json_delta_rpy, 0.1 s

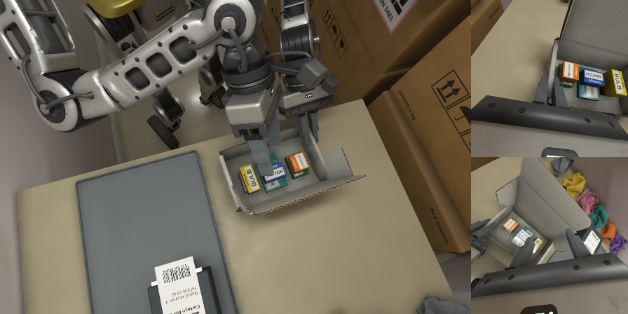R 554 -122 229, 61 -17 -78, 41 -77 49, 63. L 570 24 56, 70 -30 -64, -39 -92 0, 9. Base. Camera 607 -250 642, -20 19 -96, 67 74 1

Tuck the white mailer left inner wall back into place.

{"right": {"position": {"x": 3.7, "y": -2.6, "z": 6.9}, "rotation": {"roll": -2.5, "pitch": 2.1, "yaw": 2.6}, "grip": 0.66}}
